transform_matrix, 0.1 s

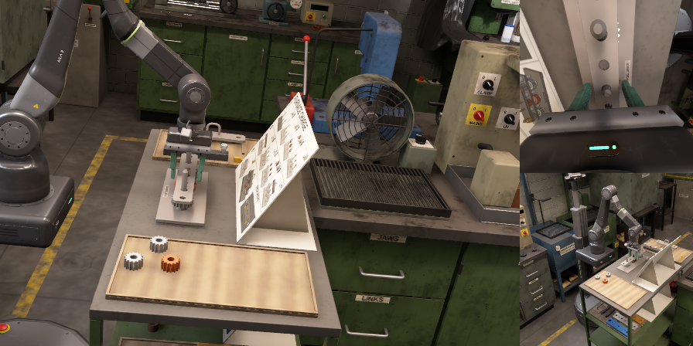R 484 5 71, 0 0 -100, -100 -1 0, 58. Base. Camera 540 -1416 737, 9 91 -41, 99 -3 13
matrix: 0.008 -1.000 -0.004 0.484 -1.000 -0.008 -0.003 0.005 0.003 0.004 -1.000 0.071; gripper: 0.058
base: 0.000 0.000 0.000

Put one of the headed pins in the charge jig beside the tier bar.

matrix: 0.008 -1.000 -0.003 0.484 -1.000 -0.008 -0.003 0.004 0.003 0.003 -1.000 0.088
base: 0.000 0.000 -0.001
